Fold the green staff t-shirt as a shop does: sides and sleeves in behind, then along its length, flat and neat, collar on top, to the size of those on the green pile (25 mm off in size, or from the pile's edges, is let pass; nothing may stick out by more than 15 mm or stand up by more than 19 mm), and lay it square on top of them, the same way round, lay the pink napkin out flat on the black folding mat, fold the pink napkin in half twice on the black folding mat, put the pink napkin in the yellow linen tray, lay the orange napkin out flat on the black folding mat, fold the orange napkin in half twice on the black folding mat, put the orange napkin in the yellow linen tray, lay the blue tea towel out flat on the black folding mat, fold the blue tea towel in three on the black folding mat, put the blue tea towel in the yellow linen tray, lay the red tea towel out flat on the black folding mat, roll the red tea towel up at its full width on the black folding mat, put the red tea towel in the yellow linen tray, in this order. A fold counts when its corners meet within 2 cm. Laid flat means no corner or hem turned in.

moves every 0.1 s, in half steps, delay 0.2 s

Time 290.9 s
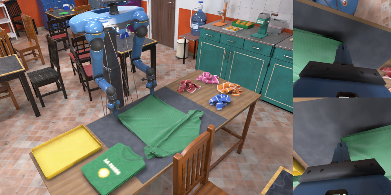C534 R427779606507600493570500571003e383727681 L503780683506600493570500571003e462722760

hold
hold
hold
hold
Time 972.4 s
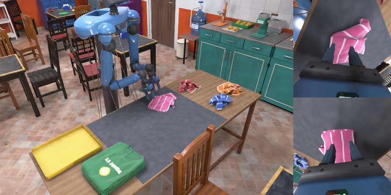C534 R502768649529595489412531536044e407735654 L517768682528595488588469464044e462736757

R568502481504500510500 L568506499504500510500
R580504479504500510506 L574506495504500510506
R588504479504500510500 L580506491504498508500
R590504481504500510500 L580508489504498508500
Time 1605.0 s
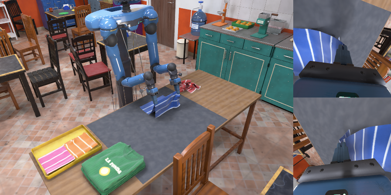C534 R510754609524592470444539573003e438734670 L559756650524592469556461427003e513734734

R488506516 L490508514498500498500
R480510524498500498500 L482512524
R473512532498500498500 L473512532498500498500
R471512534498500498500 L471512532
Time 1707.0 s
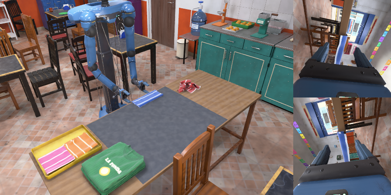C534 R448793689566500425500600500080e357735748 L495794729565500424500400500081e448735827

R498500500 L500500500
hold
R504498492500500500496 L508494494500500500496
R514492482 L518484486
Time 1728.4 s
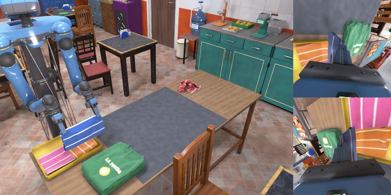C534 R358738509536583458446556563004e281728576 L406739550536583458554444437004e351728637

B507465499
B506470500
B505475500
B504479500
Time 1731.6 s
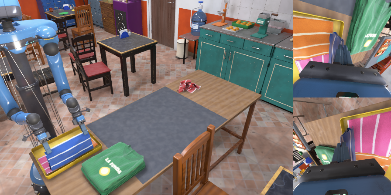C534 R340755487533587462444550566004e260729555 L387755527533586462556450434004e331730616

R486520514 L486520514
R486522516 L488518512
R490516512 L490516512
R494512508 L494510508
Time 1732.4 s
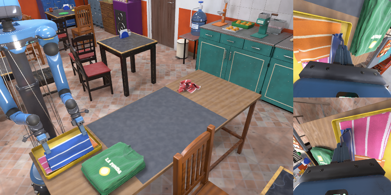C534 R335762492533587462444550566004e254732560 L383761532533586462556449435004e327732622

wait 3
L500498502
R498498502
hold
L500500500
R500500500
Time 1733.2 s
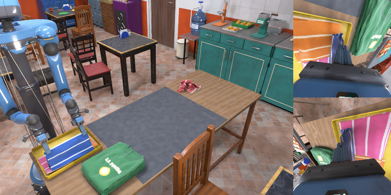C534 R335761492533587462444550566004e254732560 L383761532533586462556450435004e327732623

R500502500 L500500502
R496504504 L496504504
R492508508 L492510508
R488512512 L490514512
R486518516 L488516516
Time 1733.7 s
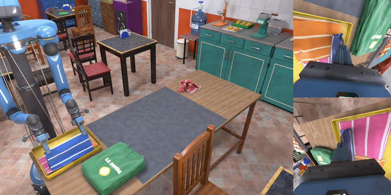C534 R335762492533587462444550566004e254732560 L383762533533586462556450434004e327732623

R486520518 L486520518
R484522518 L486520518
R486522516 L486520518
R486520514 L486520516
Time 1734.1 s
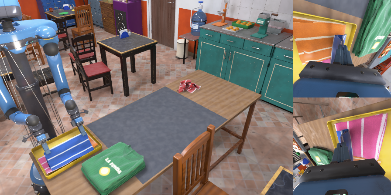C534 R332766495533587462444550566004e250733563 L380766536533586462556450434004e325734627

R488518514 L486520514
R488518516 L488518514
R488518516498500498500 L488516516
R488518514 L486516514
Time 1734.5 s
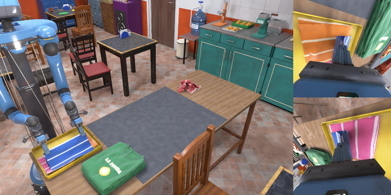C534 R329770498533587462444550566004e246735566 L377770539533586462556449435004e322735632

R488518514 L486518514
R488516514 L488520514498500498500
R488516514 L490518514
R490514514498500498500 L490516514
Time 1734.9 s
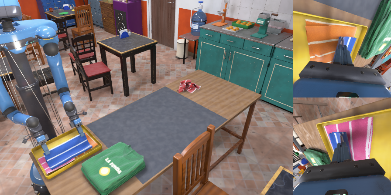C534 R327774502534586462444551566004e242735569 L374774542533586462556450434004e320735636

R490514514 L490514512
R490514512498500498500 L488516514498500498500
R490514512498500498500 L488516514
R490512512498500498500 L488512512498500498500
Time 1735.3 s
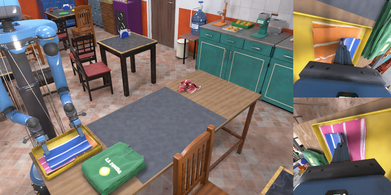C534 R324778505534585461445552565004e238736572 L372778545534586461556448435004e318736640

R490512512498500498500 L490512512498500498500
R488512512498500498500 L490512512496500498500
R490512512496500498500 L490514512496500498500
R490512510496500498500 L490512510496500496500
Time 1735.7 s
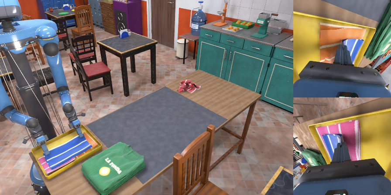C534 R322781507536584459446554564004e234736575 L370781548535584460555446436004e315736644

R494510508496500498500 L492508508
R496506506498500498500 L496504506498500498500
L498502502
hold
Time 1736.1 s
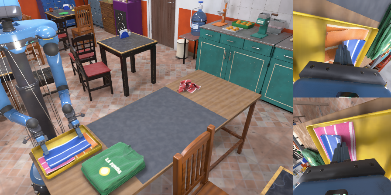C534 R320783509537582457447557563004e230736577 L368784550537582457554443438004e313736649

hold
R500500500
R500502500500500498500 L500502500
R498504502498500498500 L498504502498500498500
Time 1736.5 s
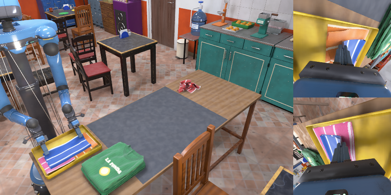C534 R320784510537582457447557562004e230736577 L367784551538582457553443438004e313736649

R496506502496500498500 L498506504496500496500
R498508502496500496500 L498508504496500498500
R498506502498500498515 L498506502496500498514
R498502502498500500505 L500502500498500498505
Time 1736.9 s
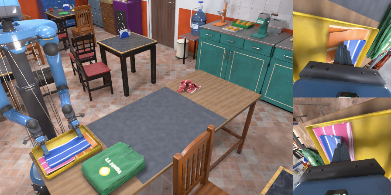C534 R319785510539581455448559561004e229736578 L367785551539580455552441439004e313736650

R500500500
hold
hold
hold
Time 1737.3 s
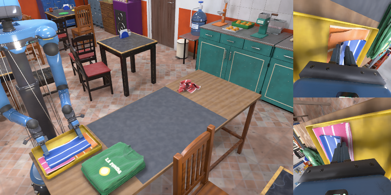C534 R319785510539580454448560561008e228736578 L367786551540580454552439440018e312736651

hold
hold
R500498500500500500511 L502498498500500500511
R502498498 L502496498
R504496496500500500513 L504494498500500500513
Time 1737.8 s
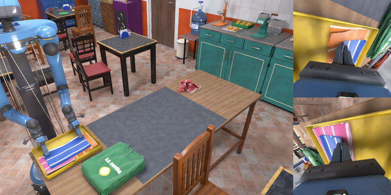C534 R319785510539580454448560561007e228736578 L367786551540580454552439440007e312736651

R506494496 L506494496
R504494496 L504494494
hold
L500498500
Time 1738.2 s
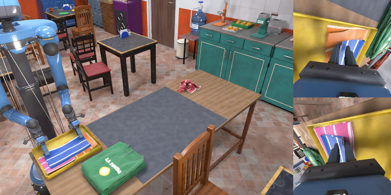C534 R320784509539580454448560561020e229736578 L368785550540580454552439440020e313736650

R500498500
L500498502
R498498502 L498496502
R496496506 L496496504
R494494510 L492494508
R490492512 L490492512
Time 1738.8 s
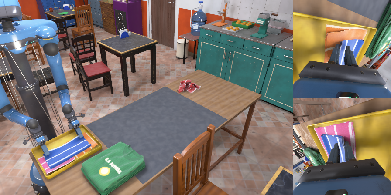C534 R320784509539580454448560561020e229736578 L368784550540580454552439440020e313736650

R488490514 L488492514
R490486514 L486488514
R488484514 L486486516
R486482514 L486480516
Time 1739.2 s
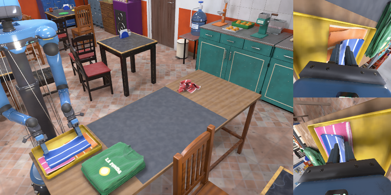C534 R318782512539580454448560561020e226736579 L366783552540580454552439440020e312736653

R486476514 L486476516
R486464514502500502500 L486464516502500502500
R486452514506500504500 L486452516506500506500
R488448512508500506500 L488448514508500508500
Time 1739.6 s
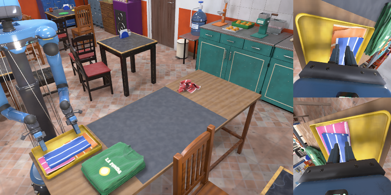C534 R315778515539580454448560561020e223735581 L363778556540580454552439440020e310735657

R490452512510500508500 L492452510510500508500
R494466508508500506500 L494466506508500506500
R498486504 L498484500
hold
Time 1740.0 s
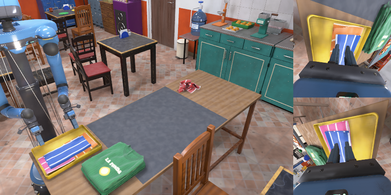C534 R312767518536584459446555564020e223735581 L360768559536584459555445437020e311735656

hold
hold
R498498500504498504503 L498500500502490506503
R498498500506498508507 L496500498502480512507
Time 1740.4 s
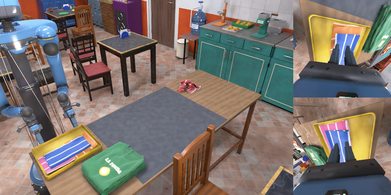C534 R312766518535585460445553565020e224735580 L360766559535585460555447436020e311735655

R500500500508498508500 L494500494502476514500
R498502500508498508510 L492502492504476516510
R496498498508496508500 L488500490504476516500
R496496498508496508504 L486498488504474514504
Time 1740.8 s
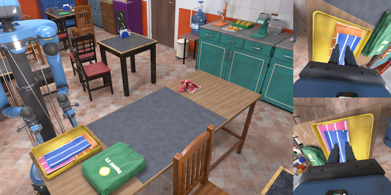C534 R312766518532588464442548566027e227736579 L359766559533588465566452443026e313736651

R496496498508498508500 L484498486504474514500
R496496498508498508503 L482500486502476516503
R496498498508498510500 L482500486502476516500
R496498498508498508504 L482498484504476514504
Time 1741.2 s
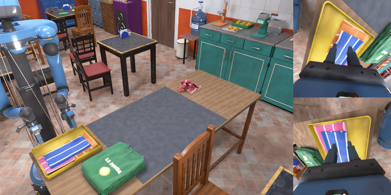C534 R311765518527591470438540567034e231736577 L356766556529592474581462456034e315736644

R496496498508498508500 L484498486504476514500
R496496498508496508503 L484498488502476516503
R498498498508496508500 L486498490502476516500
R496500500508498508504 L488498492504476514504
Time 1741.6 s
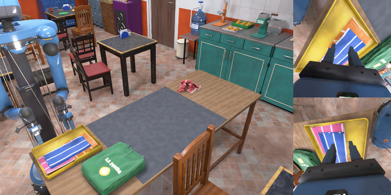C534 R310765517521595476434532568041e235736574 L352766553522595480592473472041e317736637

R496498500508498508500 L490498496504476514500
R498498500508498508500 L492498498502478514500
L496498500500486508500
L498500500500496504500
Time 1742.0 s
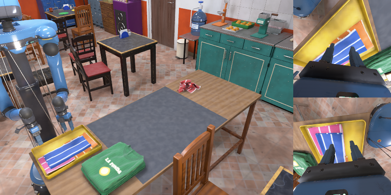C534 R309764517516597482431524568048e239736571 L349765551515598486598484489048e319735631

R498500502
hold
hold
B500502500
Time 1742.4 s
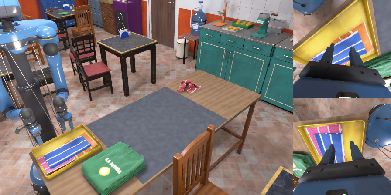C534 R309764517514598484430521569048e240736570 L349765551511599487599488495048e320735630

B501505500
R500498502500500502500 B501509500
R502498502 B501512500
B502515500
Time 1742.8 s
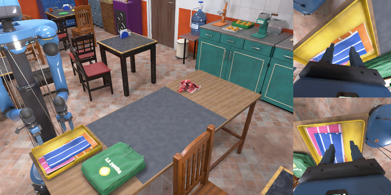C534 R310764518514598484430521569048e241736571 L349765551511599487599488495048e320735631

B503519500
B503522500
B503525500
B503528500
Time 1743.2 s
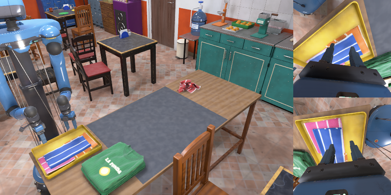C534 R316764521514598484430521569048e247735574 L355765555511599487599488495048e326735634

B504532500
B504535500
B505538500
B505541500
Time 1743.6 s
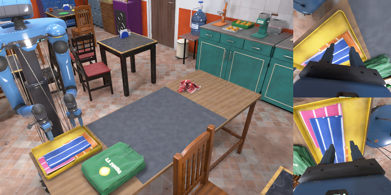C534 R326764528514598484430521569048e257735581 L365765562511599487599488495048e336735641

B505544500
B505546500
B506549500
B507551500
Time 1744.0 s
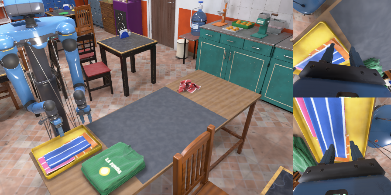C534 R341764538514598484430521569048e272735591 L381765572511599487599488495048e351735651

B507553500
B507556500
B507559500
B507560500
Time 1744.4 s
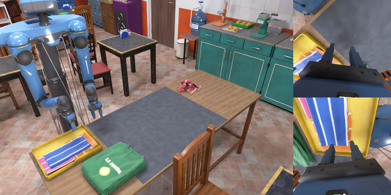C534 R360764551514598484430521569048e291735603 L400765584511599487599488495048e371735664

B507562500
B508563500
B508564500
B508566500
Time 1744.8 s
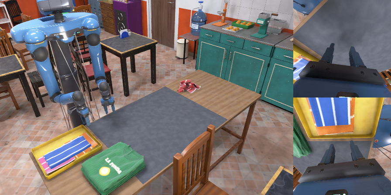C534 R383764566514598484430521569048e314735618 L422765599511599487599488495048e393735679

B508568500
B509568500
B509569500
R500500500 B509570500
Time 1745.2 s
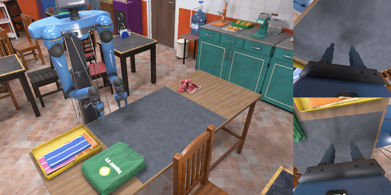C534 R407764582514598484430521569048e339735635 L447765615511599487599488495048e418735695

B508571500
B508571500
B509571500
B509570500
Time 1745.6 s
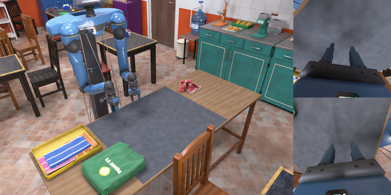C534 R434764599514598484430521569048e365735652 L473765633511599487599488495048e444735712

B509571500
B509571500
B509570500
B508569500
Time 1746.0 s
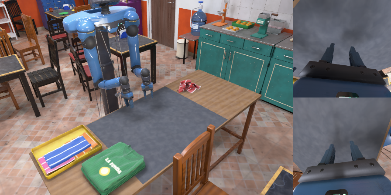C534 R460764617514598484430521569048e391735669 L500765650511599487599488495048e470735730

B508569500
B508567500
B508566500
B508565500
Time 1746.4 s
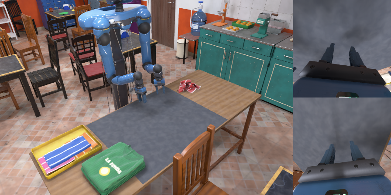C534 R486764634513598484430521569048e417735686 L526765667511599487599488495048e496735747

B508564500
B508562500
B507560500
B507558500
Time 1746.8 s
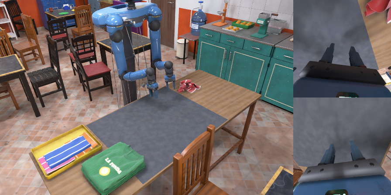C534 R511764650513598484430521569048e442735702 L550765684511599487599488495048e521735763

B507556500
B507553500
B506551500
B506549500
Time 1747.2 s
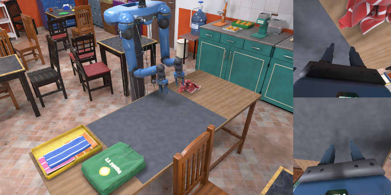C534 R533764664513598484430521569048e464735717 L572765698511599487599488495048e543735777

B506547499
B506544500
B505541500
B504538500
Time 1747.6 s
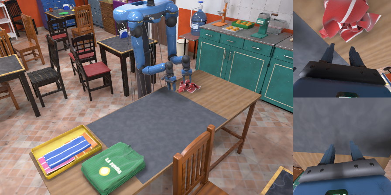C534 R551764676513598484430521569048e482735729 L590765710511599487599488495048e561735789

B504535500
B504532500
B504528500
B503525500
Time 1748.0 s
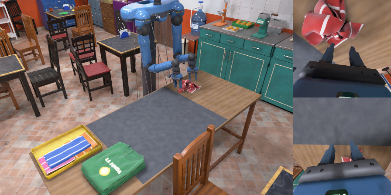C534 R565764686513598484430521569048e496735739 L605765720511599487599488495048e576735799

B503522500
B502519500
B502516500
B501512500
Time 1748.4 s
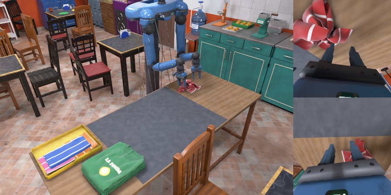C534 R575764692513598484430521569048e506735745 L615765726511599487599488495048e585735805

B501509500
B501505500
hold
hold
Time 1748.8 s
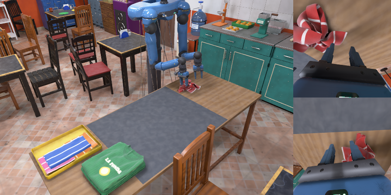C534 R580764696513598484430521569048e511735748 L619765729511599487599488495048e590735808

hold
hold
hold
hold
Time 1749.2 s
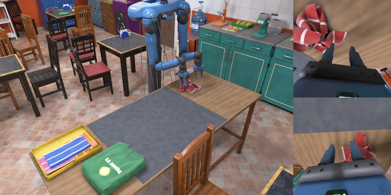C534 R580764695514598484430521569048e511735748 L620765729511599487599488495048e590735809

L500510502504498504500
L500520502510494508500
L500534502512492510500
L502544504510494510500
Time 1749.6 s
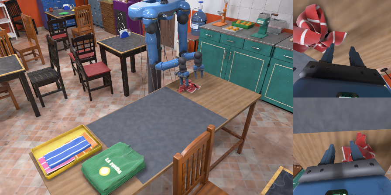C534 R580764696513598484430521569048e511735748 L620766729510599488599489495048e591735808

L502548506510494510500
L498548504510494510500
L498548502506496506500
L498548500
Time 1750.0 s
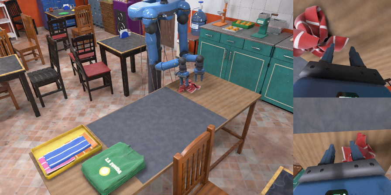C534 R580764695514598484430521569048e511735748 L620775730503600497600497500048e592734805

L494548500
L492546498
L494536500
L496524502
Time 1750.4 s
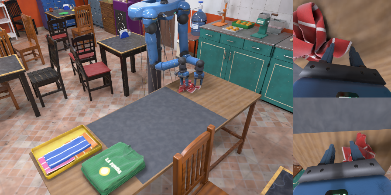C534 R580764696513598484430521569048e511735748 L619786730500600500600500502048e592734805

L498516502
L498516502502500500492
hold
hold
